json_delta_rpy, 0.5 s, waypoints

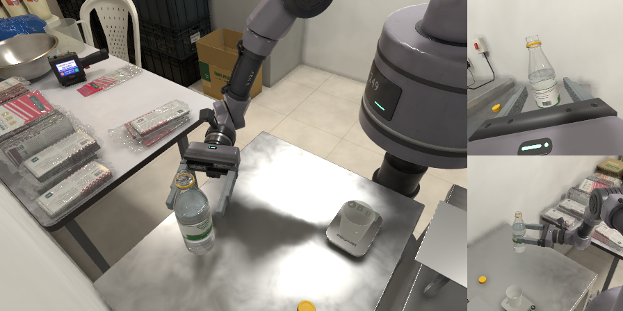R 616 248 106, 33 94 -8, 94 -33 0, 88. Camera 549 601 575, -3 -71 -70, -99 10 -6

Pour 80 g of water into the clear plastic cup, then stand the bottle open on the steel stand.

{"arm": {"position": {"x": 10.7, "y": 29.4, "z": -2.0}, "rotation": {"roll": -0.5, "pitch": 0.1, "yaw": 0.0}}}
